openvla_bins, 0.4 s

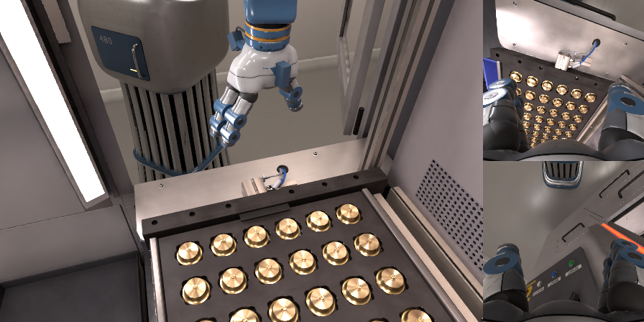R -448 -299 614, 2 73 68, 87 33 -37, 115, tips 0 -72 116, 15 70 117, -15 70 117. L 31 -72 533, -3 74 67, 82 -37 44, 115, tips 0 72 115, 15 -70 117, -15 -70 117. Camera 596, -2 -73 -68

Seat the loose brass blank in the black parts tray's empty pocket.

128 128 128 128 128 128 255 128 128 128 128 128 128 128 128 128 112 100 139 128 128 128 255 128 128 128 128 128 128 128 128 128
